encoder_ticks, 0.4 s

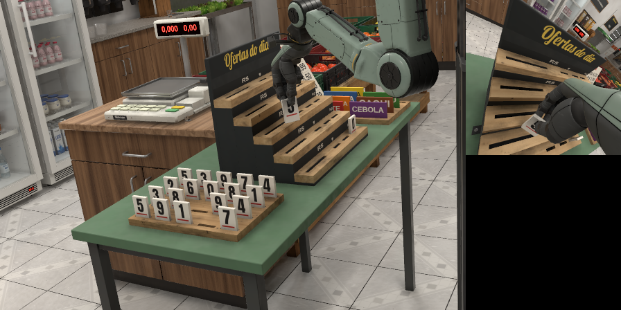R joints 42 -13 129 -7 -83 10, 358 -260 990, -4 4 -100, 60 -80 -6, 3, tips 20 46 148, 31 68 150, 8 68 149, -13 52 68. Torso joints 800. Base. Camera 19 1319 1391, 30 -90 -32, -95 -27 -13
2529,1903,3518,1972,1100,2158,3,20,46,148,31,68,150,8,68,149,-13,52,68,800,0,0,2048

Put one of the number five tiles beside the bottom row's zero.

2747,1917,3463,2164,1146,1847,0,21,57,144,30,62,148,8,62,147,-13,52,68,800,0,0,2048
